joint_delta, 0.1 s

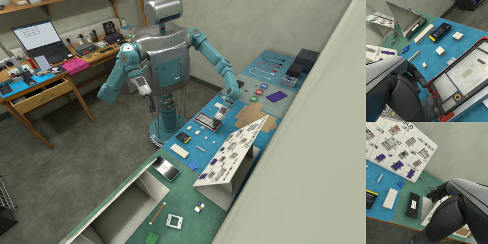R joints 65 45 -20 121 55 -115 39, 488 -289 299, 0 0 -100, 100 0 0, 96, tips 15 -12 123, 21 106 124, 4 106 125. L joints 70 20 -61 57 84 -62 -44, 608 92 37, -3 -1 -100, -37 93 0, 9, tips 18 -30 107, 18 -65 108, 6 -43 74. Torso joints 280. Base. Camera 1135 -442 846, -60 32 -73, 49 87 -2

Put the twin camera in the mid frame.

L509515504519496492505500t500500500i500500500m500500500
